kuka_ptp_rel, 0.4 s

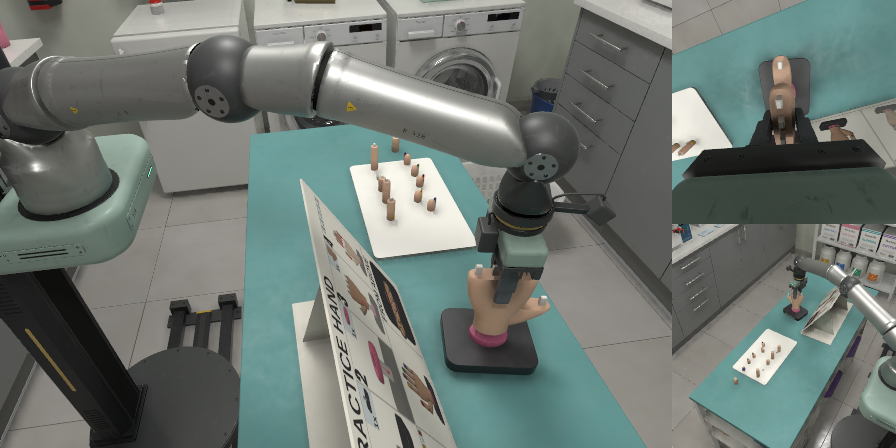R joints 27 73 10 32 -7 76 -11, 708 -296 142, 1 4 -100, -20 -98 -4, 31. Torso joints 592. Base. Camera 450 -703 623, 6 77 -64, 99 -12 -5

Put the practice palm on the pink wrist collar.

PTP_REL {A1 0.05, A2 0.96, A3 -0.08, A4 0.58, A5 0.03, A6 -1.54, A7 -0.05}
GRIP(0.0)
